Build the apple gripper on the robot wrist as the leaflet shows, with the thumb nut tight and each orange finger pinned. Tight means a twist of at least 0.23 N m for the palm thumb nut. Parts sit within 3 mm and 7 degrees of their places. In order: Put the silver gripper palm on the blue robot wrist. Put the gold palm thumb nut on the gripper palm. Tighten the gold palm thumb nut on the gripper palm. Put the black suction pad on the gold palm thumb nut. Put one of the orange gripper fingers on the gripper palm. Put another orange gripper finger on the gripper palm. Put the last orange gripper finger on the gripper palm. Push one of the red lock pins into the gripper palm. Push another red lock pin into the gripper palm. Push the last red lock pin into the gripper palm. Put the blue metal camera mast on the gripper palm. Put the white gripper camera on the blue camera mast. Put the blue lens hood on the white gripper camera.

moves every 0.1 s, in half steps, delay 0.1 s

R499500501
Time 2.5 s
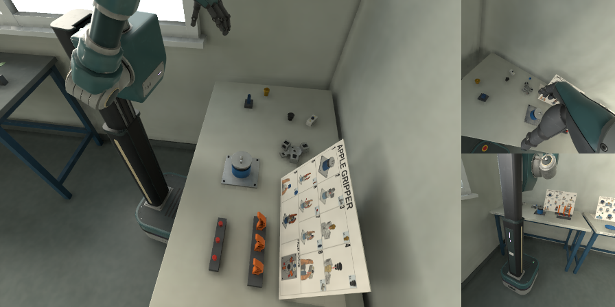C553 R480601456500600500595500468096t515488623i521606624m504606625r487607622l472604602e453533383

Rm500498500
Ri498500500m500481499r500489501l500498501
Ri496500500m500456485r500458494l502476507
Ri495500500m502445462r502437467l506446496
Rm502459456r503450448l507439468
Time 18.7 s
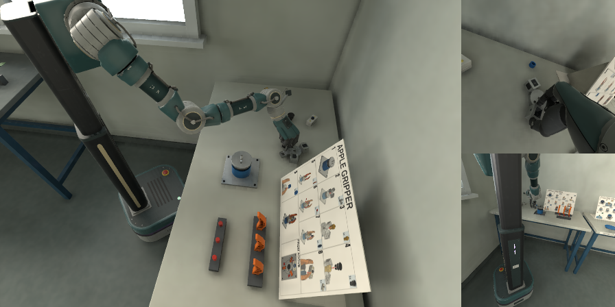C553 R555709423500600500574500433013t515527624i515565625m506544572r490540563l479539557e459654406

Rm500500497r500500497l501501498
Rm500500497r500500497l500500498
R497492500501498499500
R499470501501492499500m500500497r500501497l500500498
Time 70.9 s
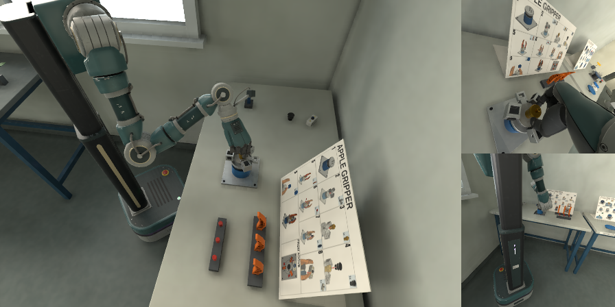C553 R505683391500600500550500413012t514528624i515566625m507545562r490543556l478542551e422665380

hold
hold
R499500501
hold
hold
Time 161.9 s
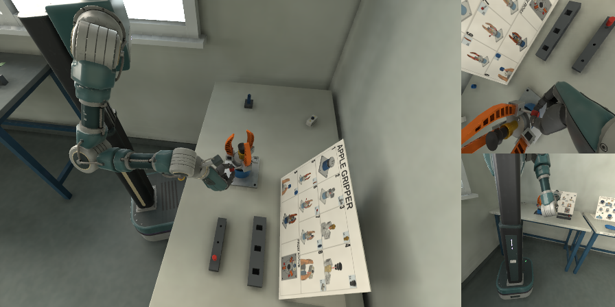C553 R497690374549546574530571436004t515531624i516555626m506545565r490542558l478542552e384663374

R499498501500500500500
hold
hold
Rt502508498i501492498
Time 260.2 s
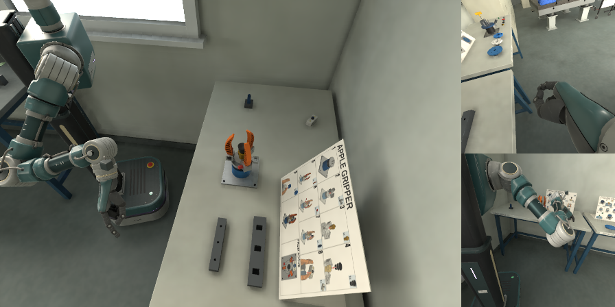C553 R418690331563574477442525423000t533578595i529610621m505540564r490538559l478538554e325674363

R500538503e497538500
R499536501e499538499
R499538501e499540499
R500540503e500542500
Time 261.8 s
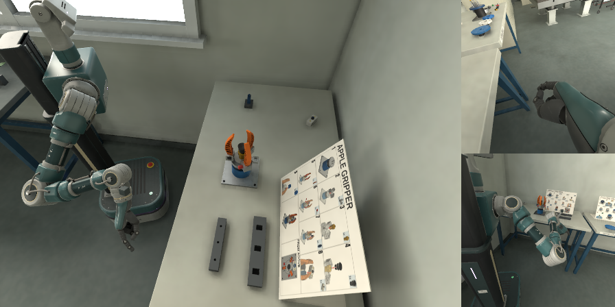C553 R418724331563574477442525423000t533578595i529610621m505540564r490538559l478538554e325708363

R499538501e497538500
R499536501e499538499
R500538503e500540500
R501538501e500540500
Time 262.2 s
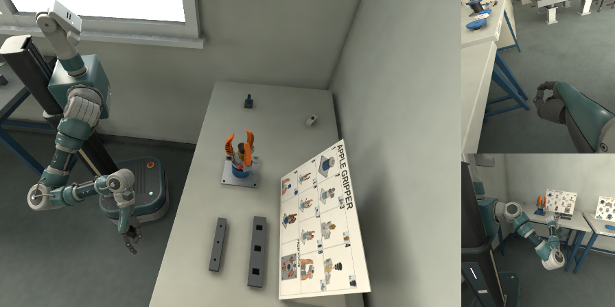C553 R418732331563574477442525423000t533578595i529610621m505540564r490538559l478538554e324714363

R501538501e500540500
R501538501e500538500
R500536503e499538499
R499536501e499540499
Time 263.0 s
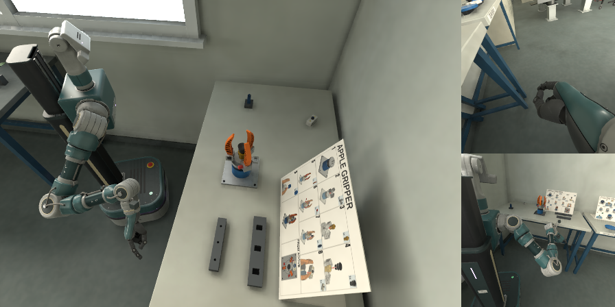C553 R418748331563574477442525423000t533578595i529610621m505540564r490538559l478538554e325733362

R499510501e499512499
Re500504500
hold
hold
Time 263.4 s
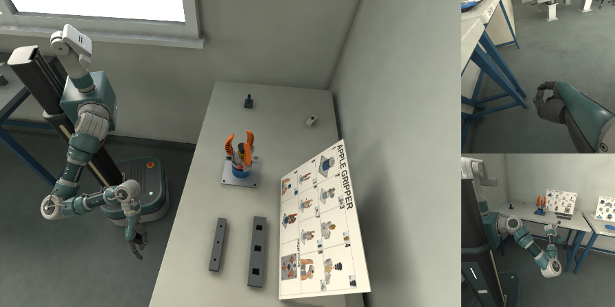C553 R418749331563574477442525422000t533578595i529610621m505540564r490538559l478538554e325734362

hold
hold
R501502501
R501506501e500508500
R500512503e500516500
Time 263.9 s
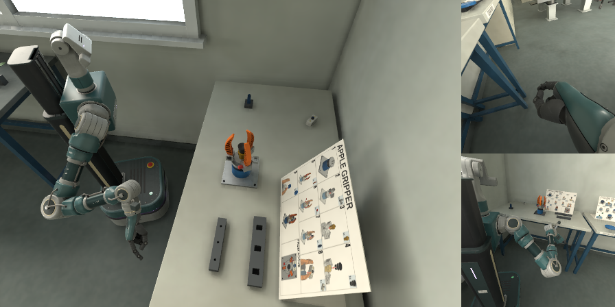C553 R418750331563574477442525423000t533578595i529610621m505540564r490538559l478538554e325735362

R499520501e497522500
R499526501e497526500
R501532501e500534500
R501538501e500538500
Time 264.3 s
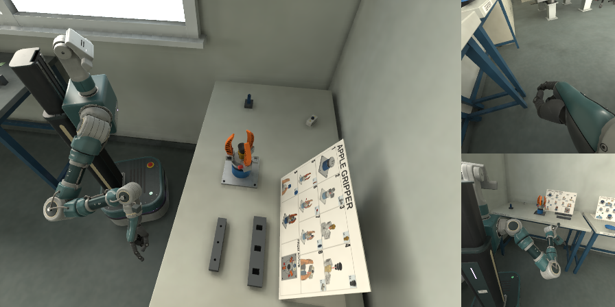C553 R418754331563574477442525423000t533578595i529610621m505540564r490538559l478538554e325738362

R501542501e499542501
R499548501e496542504
R499546501e496542504
R500540503e499540501
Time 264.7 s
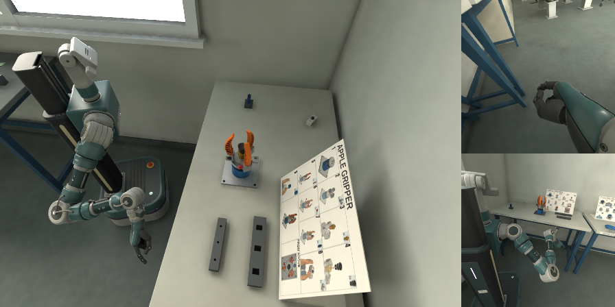C553 R418765331563574477442525423000t533578595i529610621m505540564r490538559l478538554e324749363

R500536503e500538500
R501536501e499538499
R500538500e497540500
R500538500e500540500
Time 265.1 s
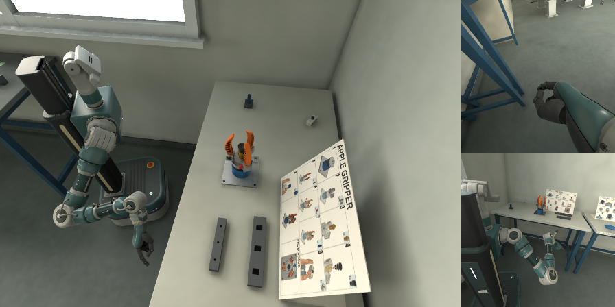C553 R418773331563574477442525422000t533578595i529610621m505540564r490538559l478538554e324755362

R500538503e499540501
R500534503e500536500
R500534503e499536499
R500538500e499538499
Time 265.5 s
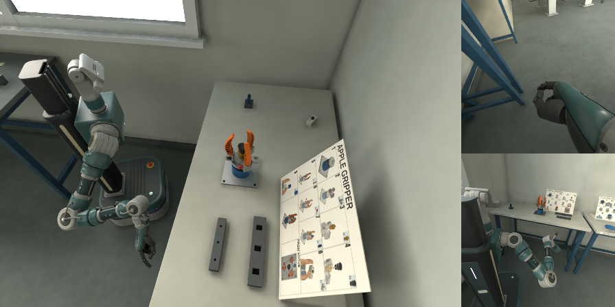C553 R418781331563574477442525423000t533578595i529610621m505540564r490538559l478538554e324764363

R500540500e499542501
R500538500e499540501
R500534503e500538500
R500536503e499538499
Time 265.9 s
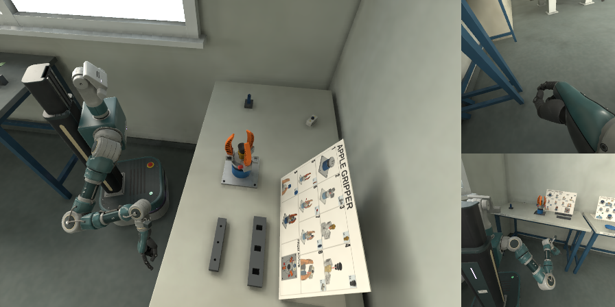C553 R418790331563574477442525423000t533578595i529610621m505540564r490538559l478538554e324774363

R501540501e499540501
R500538500e499538501
R500534500e499536499
R499534501e499538499
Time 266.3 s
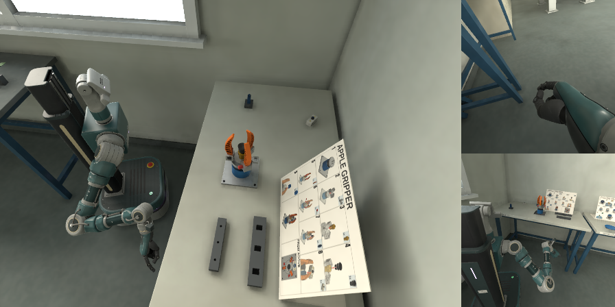C553 R418798331563574477442525423000t533578595i529610621m505540564r490538559l478538554e324782362

R500536503e500540500
R501538501e499540501
R501540501e499538501
R500536500e497536500
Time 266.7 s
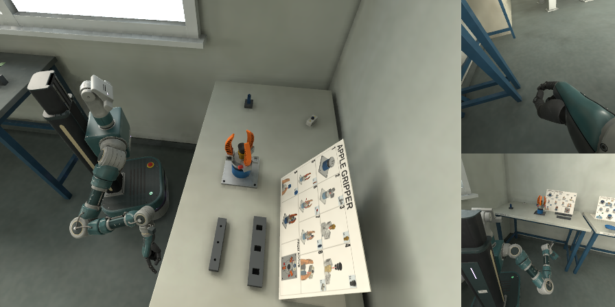C553 R418806331563574477442525422000t533578595i529610621m505540564r490538559l478538554e325789363

R499534501e497536500
R499536501e497538500
R500538500e500540500
R500536500e500540500
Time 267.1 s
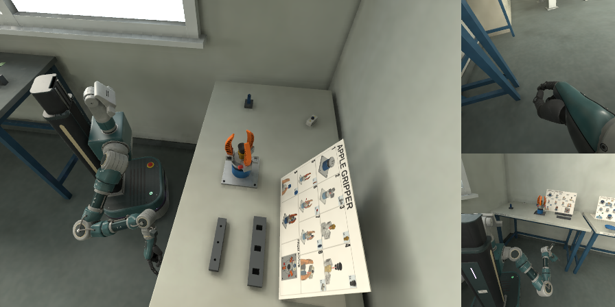C553 R418815331563574477442525423000t533578595i529610621m505540564r490538559l478538554e324799363

R501534501e500538500
R501536501e500536500
R501536501e499536499
R499538501e497538500
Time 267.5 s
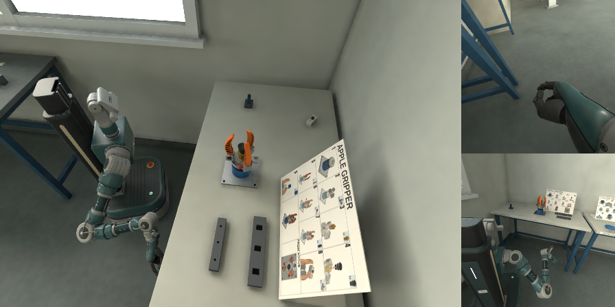C553 R418822331563574477442525423000t533578595i529610621m505540564r490538559l478538554e325805363

R499538501e499540501
R500538500e499540501
R500536500e500538500
R500536500e500538500
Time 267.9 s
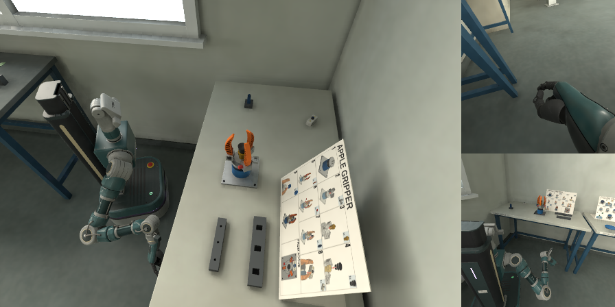C553 R418830331563574477442525423000t533578595i529610621m505540564r490538559l478538554e324813363

R501536501e500538500
R501536501e500538500
R499536501e497538500
R499538501e497540500
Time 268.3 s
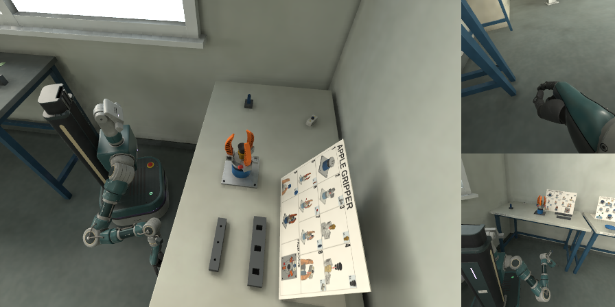C553 R418838331563574477442525422000t533578595i529610621m505540564r490538559l478538554e325821362

R500538500e500540500
R501534501e501540499
R501528501e503538497
R500520500e500530497
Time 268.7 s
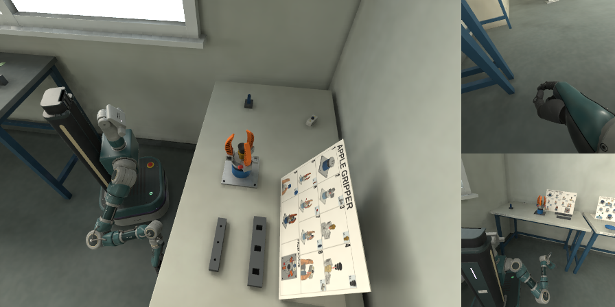C553 R418847331563574477442525423000t533578595i529610621m505540564r490538559l478538554e325831362

R500514500e499520499
R500508500e497510500
Re500504500
hold
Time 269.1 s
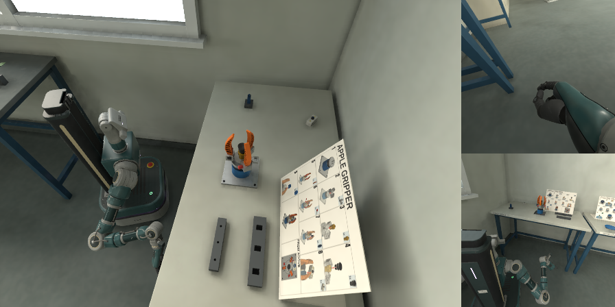C553 R418849331563574477442525422000t533578595i529610621m505540564r490538559l478538554e325834362

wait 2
B501499503
B503496510
B506492519
B509488528
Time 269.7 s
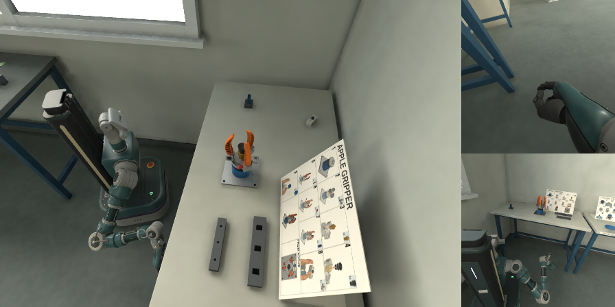C553 R422849332564574478444525421000t533578595i529610621m505540564r490538559l478538554e329834360

B512485536
B514483543
B516480550
B519478557
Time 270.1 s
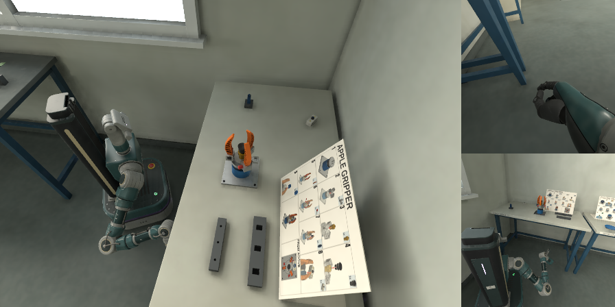C553 R443849337565574486453525416000t533578595i529610621m505540564r490538559l478538554e350834355

B521476563
B523474568
B524472572
B525470576
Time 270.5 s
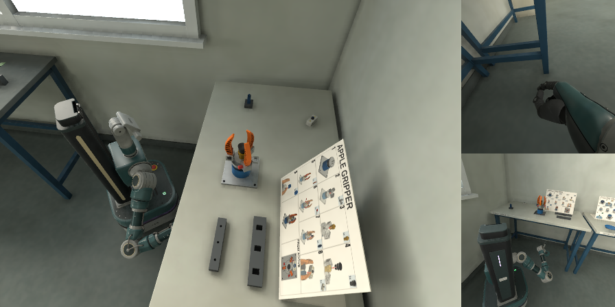C553 R477849353567574499470525408000t533578595i529610621m505540564r490538559l478538554e383834352

B526469580
B527469582
R499500501 B528469583
R499500501501500499500 B528469582
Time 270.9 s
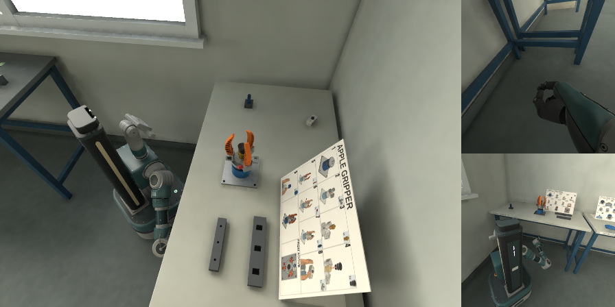C553 R514849381565574515493525404000t533578595i529610621m505540564r490538559l478538554e424834358

B528469582
B527469580
B526470578
B525471574
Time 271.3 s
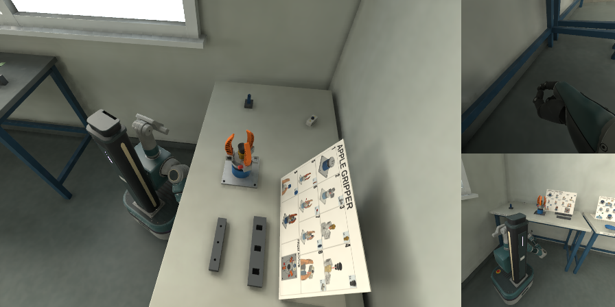C553 R543849418560574531517526405000t533578595i529610621m505540564r490538559l478538554e461834373

B523473570
B521475566
B519477560
B518479553
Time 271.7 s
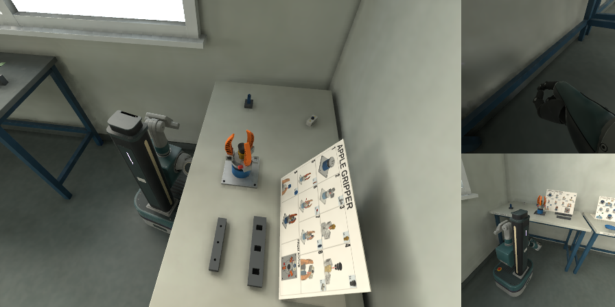C553 R559849450553574542534526410000t533578595i529610621m505540564r490538559l478538554e482834387

B515482546
B513485539
B510487532
B507490523
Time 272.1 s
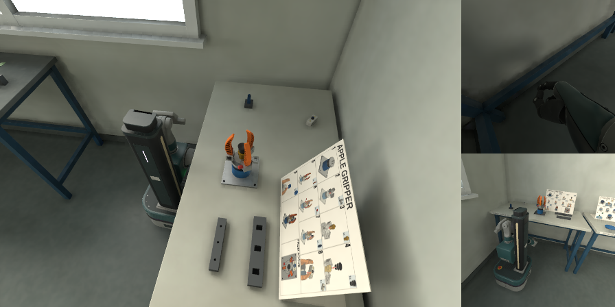C553 R567849479546574549548526416000t533578595i529610621m505540564r490538559l478538554e503834406

B504494514
B502498506
hold
hold
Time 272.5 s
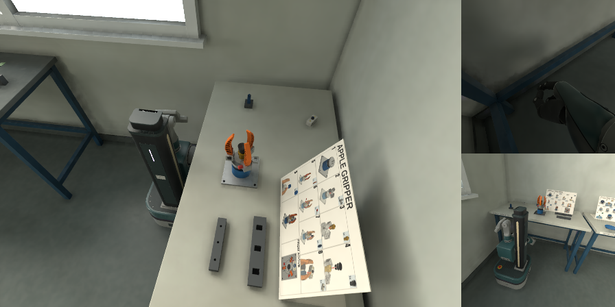C553 R569849486544574551551526418000t533578595i529610621m505540564r490538559l478538554e506834410

hold
hold
hold
B504493502
B511480505
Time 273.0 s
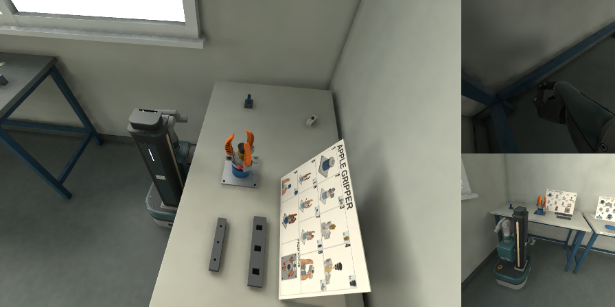C553 R569849485544574551551526418000t533578595i529610621m505540564r490538559l478538554e506834410

B517468507
B519465508
B516472507
B508485504
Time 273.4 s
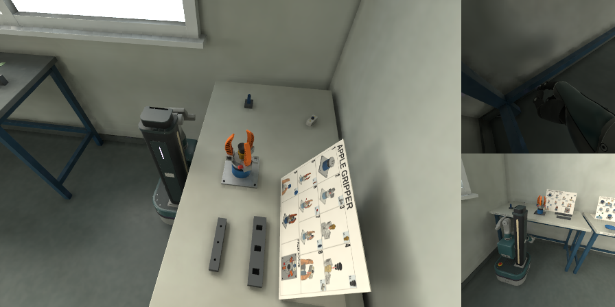C553 R582850493543574552553526419000t533578595i529610621m505540564r490538559l478538554e522834417

hold
hold
hold
hold
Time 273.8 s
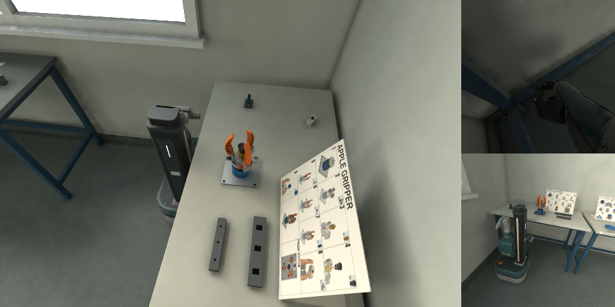C553 R584849495543574552553526419000t533578595i529610621m505540564r490538559l478538554e523834417

hold
hold
R499498516
R502498531
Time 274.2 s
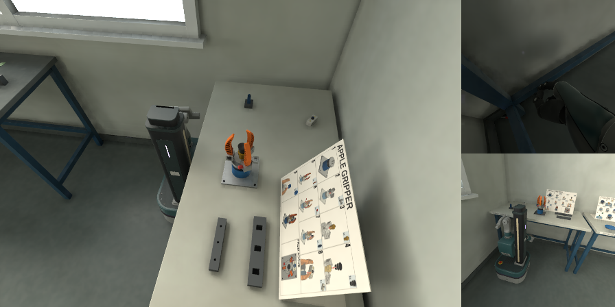C553 R584849495543574552553526419000t533578595i529610621m505540564r490538559l478538554e523834417

R502498542500500503500
R504500549e539492540
R507500552500500503500e542488543
R507498552500500503500e538490545
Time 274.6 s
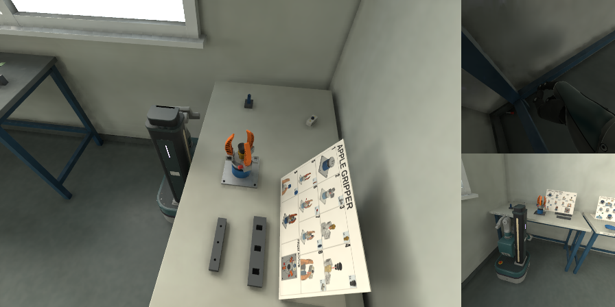C553 R585849506542574552553527419000t533578595i529610621m505540564r490538559l478538554e532833427

R506498553502500504500e537490546
R503498554502500504500
R504498552500500503500
R504496552500500503500
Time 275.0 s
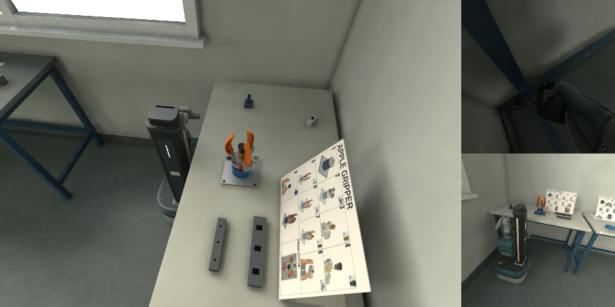C553 R586849516540575553552529419000t533578595i529610621m505540564r490538559l478538554e538832434

R503498554500500503500e531480546
R502498555502500504500e529476545
R503502554502500504500
R509508551502502504500
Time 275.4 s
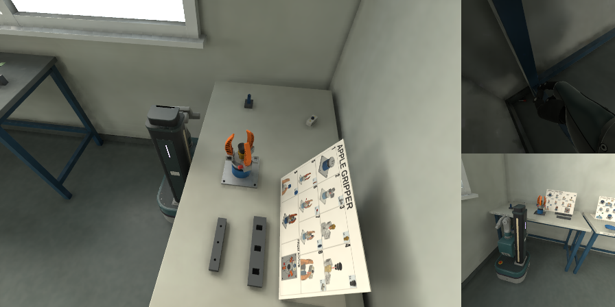C553 R587849530538576553550531419000t533578595i529610621m505540564r490538559l478538554e546826447

R517516542502502507500
R523522534503502508500
R527528530505502510500
R528530525508504509500e504500522
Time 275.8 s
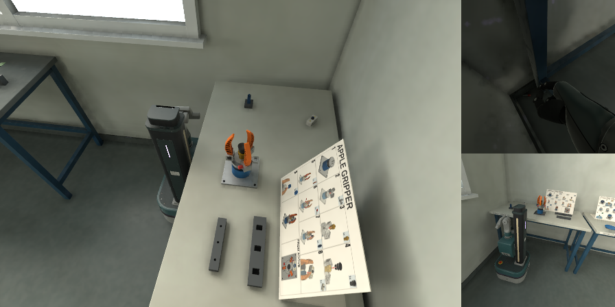C553 R592854538535577553547535419000t533578595i529610621m505540564r490538559l478538554e548825455

R525530523506504508500
R522528520505504507500
R516520515505502507500
R510512509
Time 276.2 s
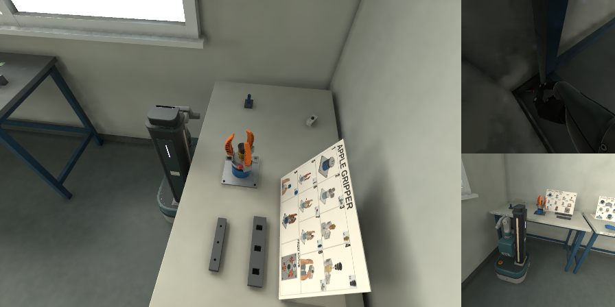C553 R597860542531577555542541419000t533578595i529610621m505540564r490538559l478538554e549826459

R503504503501500501500
R500500500
hold
R500498500
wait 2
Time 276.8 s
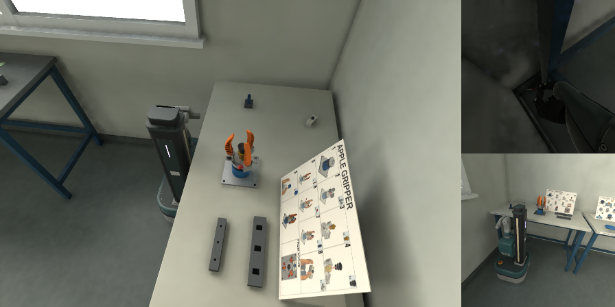C553 R598861543531577556542542419000t533578595i529610621m505540564r490538559l478538554e549826459

hold
hold
R500496497
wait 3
R503508500500502500500
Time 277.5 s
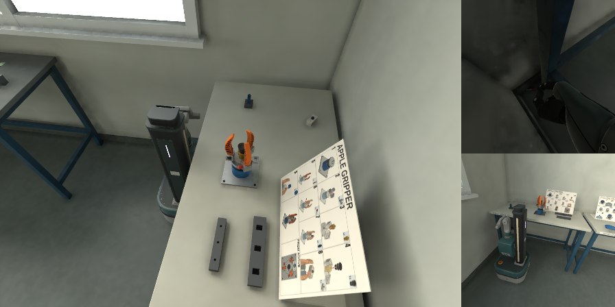C553 R598861543531577556542542419000t533578595i529610621m505540564r490538559l478538554e549826459

R508516500500502503500
R511522499502502504500
R514524499502504504500
R514526499502504504500
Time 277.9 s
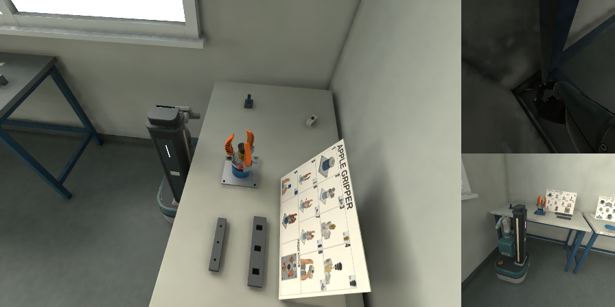C553 R600866543530578556539543419000t533578595i529610621m505540564r490538559l478538554e548828460

R514524499503502503500
R516526501503502503500
R518528500502504504500
R516528501e499504510
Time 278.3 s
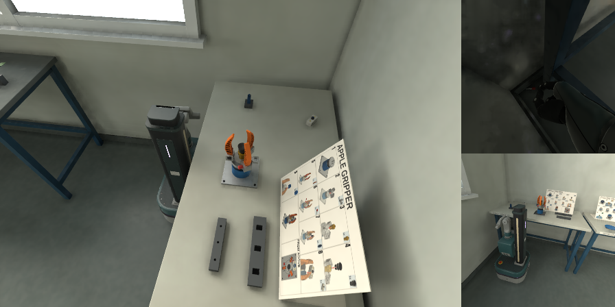C553 R604872543529578556536546418000t533578595i529610621m505540564r490538559l478538554e547830462

R514526502503502503500
R514524502503504503500
R514524499
R514526499501504501500
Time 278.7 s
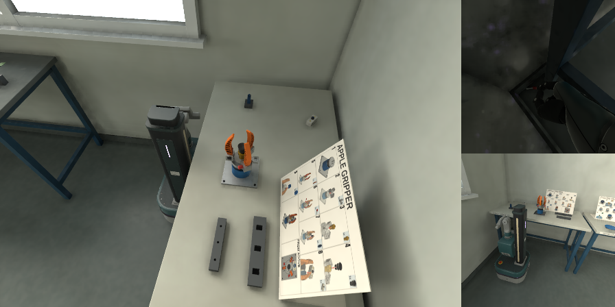C553 R607878543529577557533547418000t533578595i529610621m505540564r490538559l478538554e546831464

R513526498501504501500
R514526496501504501500
R515526492501504501500
R514526494501504501500
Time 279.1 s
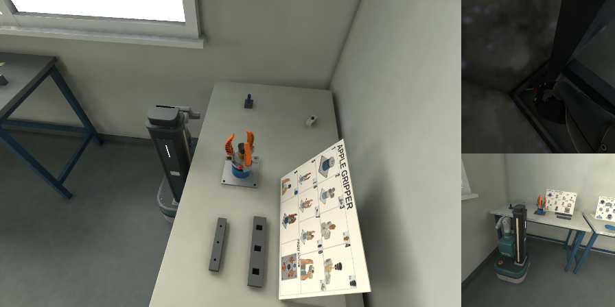C553 R610884542529577556530549418000t533578595i529610621m505540564r490538559l478538554e545833466

R515526495500506500500
R514528496500506500500
R512528495503504500500
R515524492503504500500
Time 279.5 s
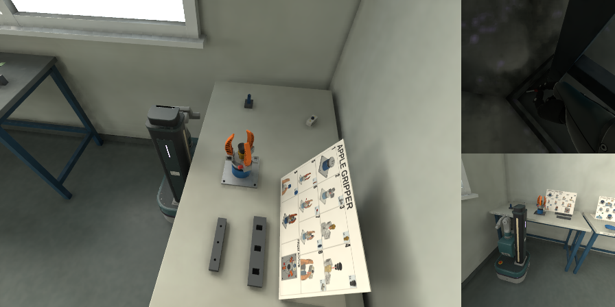C553 R614891541531577556527550417000t533578595i529610621m505540564r490538559l478538554e544835469

R518522492501506499500
R518520492501508499500
R518520492501508501500
R517520493501508501500
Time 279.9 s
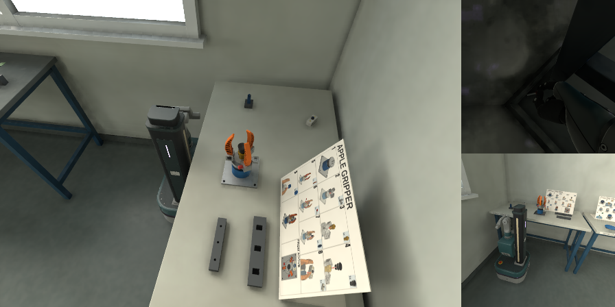C553 R617895540533576555523550417000t533578595i529610621m505540564r490538559l478538554e543836471

R515520495501508499500
R512516495501506499500
R510510495501504499500
hold
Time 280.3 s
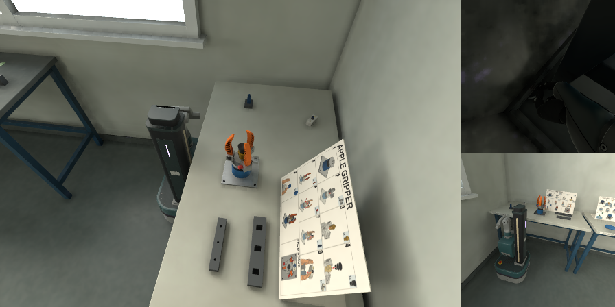C553 R621899539536576554519551416000t533578595i529610621m505540564r490538559l478538554e542837474

R500500500
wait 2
R499500499
R499506499
R499510501
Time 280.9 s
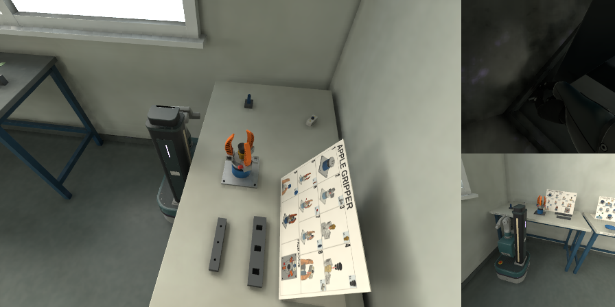C553 R621900538537576554519551416000t533578595i529610621m505540564r490538559l478538554e542837475

R497510503
R499508501
R499508501
R499508501
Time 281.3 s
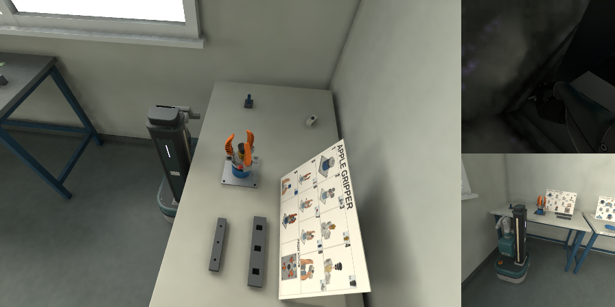C553 R621903539536576554519551416000t533578595i529610621m505540564r490538559l478538554e541838476

R500508500
R500508500
R497508500
R499510499
